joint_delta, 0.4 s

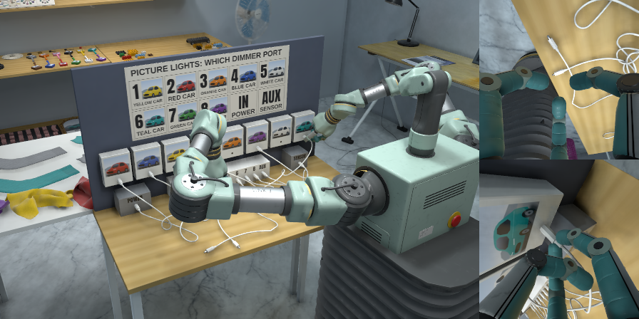R joints 114 34 -126 101 -128 51 76, 649 -168 127, 62 12 -78, -78 17 -60, 15, tips 0 29 101, 9 -1 146, -9 -1 146. L joints 115 73 -101 115 -121 122 6, 391 397 170, 0 1 -100, 99 11 0, 28, tips 0 22 132, 19 -11 133, -18 -11 133. Torso joints 284. Base. Camera -650 927 924, 76 -46 -47, -51 -86 0

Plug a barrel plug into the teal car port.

R496496502484506495492497t500500500i489495493m512493493 L500499500499500500500501t500500500i500500499m500500500 B500500500
